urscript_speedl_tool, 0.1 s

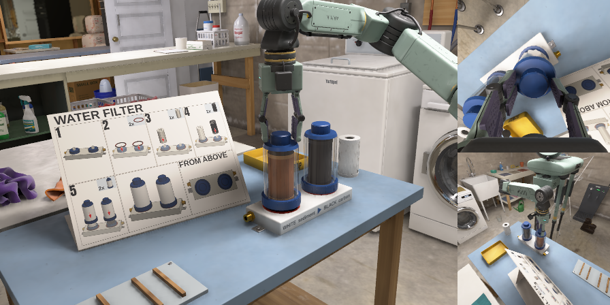R 100 257 881, 0 100 0, -100 0 -7, 55. Camera 1264, -1 32 95, 100 5 0

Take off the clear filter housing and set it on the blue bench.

speedl(in_tool([0.000, 0.000, 0.000, 0.00, 0.00, 0.00]), a=5)
rq_move(224)
